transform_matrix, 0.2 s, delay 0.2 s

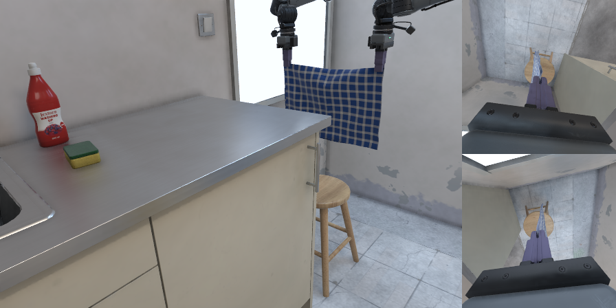R 410 -233 1003, 0 0 -100, -81 -58 0, 3. L 165 104 1002, 0 0 -100, 81 59 0, 3. Base. Camera 900 1243 1203, -12 -92 -38, -98 16 -7
right matrix: 0.582 -0.813 0.001 0.410 -0.813 -0.582 0.000 -0.233 0.001 -0.001 -1.000 1.003; gripper: 0.003
left matrix: -0.589 0.808 -0.001 0.165 0.808 0.589 -0.002 0.104 -0.001 -0.002 -1.000 1.002; gripper: 0.003
base: 0.000 0.000 0.000

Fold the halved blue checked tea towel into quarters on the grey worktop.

right matrix: 0.583 -0.812 0.001 0.410 -0.812 -0.583 0.000 -0.232 0.001 -0.001 -1.000 1.003; gripper: 0.006
left matrix: -0.588 0.809 -0.001 0.165 0.809 0.588 -0.002 0.104 -0.001 -0.002 -1.000 1.003; gripper: 0.006
base: 0.003 0.001 0.000
